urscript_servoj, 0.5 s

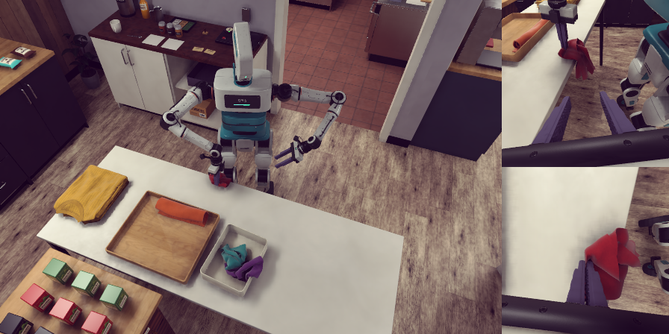R joints 93 31 -122 109 -106 62 12, 428 -147 34, 13 -5 -99, -94 32 -13, 3. L joints 53 87 -78 118 131 -49 -84, 332 214 138, 4 -77 -64, -100 -5 0, 57. Torso joints 408. Base. Camera 1691 130 1721, -64 -4 -77, -5 100 -1
servoj([1.6303, 0.5421, -2.1216, 1.8960, -1.8481, 1.0885, 0.2018]) # right
rq_move(249) # right
servoj([0.9206, 1.5242, -1.3576, 2.0670, 2.2859, -0.8570, -1.4634]) # left
rq_move(141) # left
set_torso([0.408])
set_base([0.000, 0.000, 0.0000])

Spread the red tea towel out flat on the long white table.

servoj([1.5991, 0.5133, -2.0707, 1.6597, -1.6247, 1.0859, -0.2098]) # right
rq_move(255) # right
set_base([0.000, 0.000, 0.0003])
